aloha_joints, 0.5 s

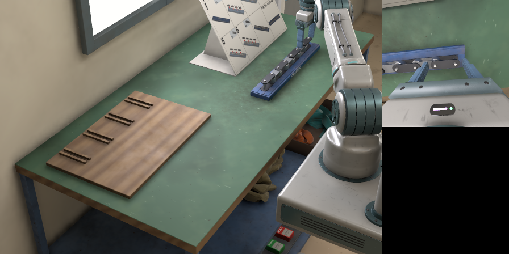R joints 57 69 -3 33 3 77 -57, 445 -608 58, 0 0 -100, -3 -100 0, 86. Torso joints 494. Base. Camera -254 1257 1058, 44 -69 -58, -85 -53 -2
[0.989, 1.212, -0.058, 0.584, 0.053, 1.344, -0.996, 0.78, 0.494, 0.000, 0.000, 0.000]

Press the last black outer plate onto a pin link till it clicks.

[0.988, 1.177, -0.058, 0.559, 0.051, 1.401, -0.994, 0.78, 0.494, 0.000, 0.000, 0.000]
